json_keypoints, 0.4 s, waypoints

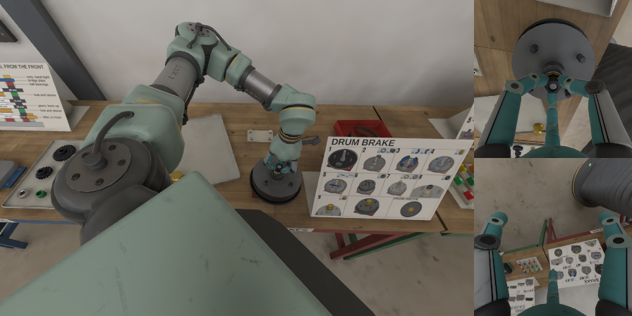R 364 -405 459, 0 0 -100, 0 100 0, 142, tips 0 -82 147, 71 41 147, -71 41 147. L 417 220 148, 0 0 -100, -7 -100 0, 18, tips 0 17 146, 15 -8 146, -14 -10 146. Base. Head 48 54. Camera 76 54 683, 39 44 -81, 74 -67 0
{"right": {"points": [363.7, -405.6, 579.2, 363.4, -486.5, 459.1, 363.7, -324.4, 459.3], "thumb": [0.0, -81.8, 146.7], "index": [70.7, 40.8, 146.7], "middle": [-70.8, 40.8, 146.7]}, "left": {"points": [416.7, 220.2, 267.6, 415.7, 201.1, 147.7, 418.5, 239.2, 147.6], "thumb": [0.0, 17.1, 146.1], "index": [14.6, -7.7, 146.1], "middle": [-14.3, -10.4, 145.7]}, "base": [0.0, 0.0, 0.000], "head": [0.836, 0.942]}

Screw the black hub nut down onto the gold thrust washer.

{"right": {"points": [363.1, -406.0, 579.3, 362.8, -486.9, 459.2, 363.1, -324.8, 459.4], "index": [70.7, 40.7, 146.8], "middle": [-70.7, 40.7, 146.8]}, "left": {"points": [414.8, 219.2, 268.5, 404.4, 214.0, 148.5, 424.6, 225.4, 148.5], "thumb": [0.0, 1.6, 138.3], "index": [-4.7, 2.8, 134.0], "middle": [4.4, 1.5, 134.1]}, "base": [-0.1, 0.0, 0.000]}
